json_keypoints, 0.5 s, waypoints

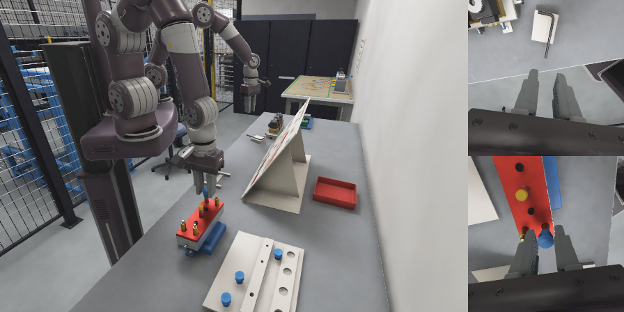R 247 -348 963, 0 0 -100, -86 51 0, 26. L 486 233 1011, 0 0 -100, -78 -63 0, 24. Base. Camera 247 -892 1353, 13 88 -47, 99 -14 0
{"right": {"points": [246.5, -348.1, 1082.9, 266.3, -359.9, 962.9, 226.9, -336.8, 962.8]}, "left": {"points": [485.6, 232.5, 1131.4, 468.9, 219.1, 1011.3, 502.7, 246.4, 1011.4]}, "base": [0.0, 0.0, 0.000]}

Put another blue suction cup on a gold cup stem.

{"right": {"points": [247.6, -351.6, 1109.1, 266.9, -363.1, 989.1, 227.5, -340.0, 989.2]}, "left": {"points": [484.8, 232.5, 1131.4, 469.1, 218.9, 1011.2, 502.6, 246.6, 1011.6]}, "base": [0.8, 0.3, 0.001]}
